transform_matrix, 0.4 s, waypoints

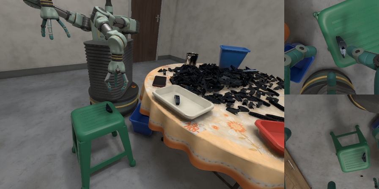R 471 -171 799, 0 0 -100, 0 100 0, 142, tips 0 -82 147, 71 41 147, -71 41 147. L 601 273 571, 11 -3 -99, 81 -57 11, 60, tips 0 38 147, 32 -19 146, -33 -19 146. Camera 1227 538 900, -86 -15 -48, -21 98 5
right matrix: -1.000 -0.001 -0.002 0.471 -0.001 1.000 0.000 -0.171 0.002 0.000 -1.000 0.799; gripper: 0.142; thumb: 0.000 -0.082 0.147; index: 0.071 0.041 0.147; middle: -0.071 0.041 0.147
left matrix: 0.571 0.813 0.114 0.601 0.820 -0.571 -0.029 0.273 0.042 0.110 -0.993 0.571; gripper: 0.060; thumb: 0.000 0.038 0.147; index: 0.032 -0.019 0.146; middle: -0.033 -0.019 0.146

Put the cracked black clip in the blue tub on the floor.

right matrix: -1.000 -0.001 -0.001 0.471 -0.001 1.000 -0.001 -0.171 0.001 -0.001 -1.000 0.797
left matrix: 0.703 0.711 -0.003 0.593 0.711 -0.703 -0.004 0.221 -0.005 0.001 -1.000 0.495; gripper: 0.059; middle: -0.033 -0.019 0.147
